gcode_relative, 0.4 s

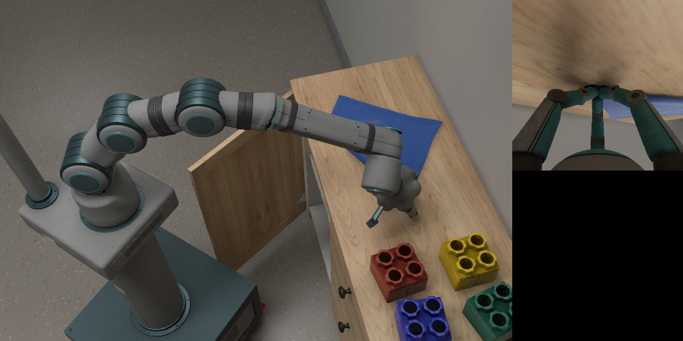R 484 -616 823, 50 -4 -87, 52 81 26, 4, tips 0 -13 176, 10 6 175, -9 5 175. Camera -405 -928 2152, 45 42 -79, 57 -81 -11

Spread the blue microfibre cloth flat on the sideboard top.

G91 G1 X25.9 Y0.0 Z33.8 A-7.9 B7.2 C6.2 S16.3
M100 (thumb) 0.0 -5.0 2.6
M100 (index) 5.1 3.3 2.8
M100 (middle) -6.9 4.4 4.8
